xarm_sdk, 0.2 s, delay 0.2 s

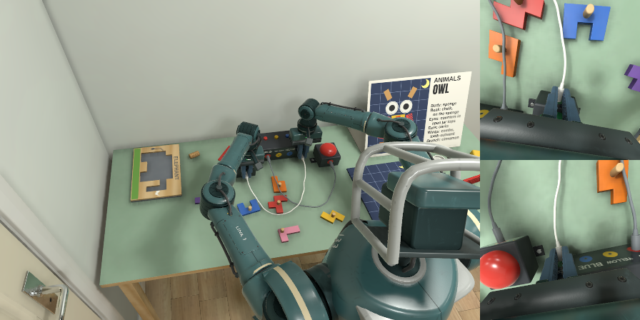R 578 -181 778, -12 3 -99, 26 97 0, 10. L 578 58 778, -3 1 -100, 25 97 0, 10. Base. Camera -95 404 1735, 59 -28 -76, -41 -91 2
right.set_servo_cartesian([577.9, -180.7, 777.9, -179.8, -7.1, 165.2])
right.set_gripper_position(81)
left.set_servo_cartesian([578.0, 57.7, 777.8, 179.8, -1.7, 165.6])
left.set_gripper_position(76)
base.move(0.0, 0.0, 0.0)

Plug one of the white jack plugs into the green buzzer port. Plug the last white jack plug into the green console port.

right.set_servo_cartesian([578.9, -180.7, 778.2, -179.9, -5.0, 165.2])
right.set_gripper_position(192)
left.set_servo_cartesian([585.5, 55.9, 776.6, 180.0, -0.3, 165.7])
left.set_gripper_position(0)
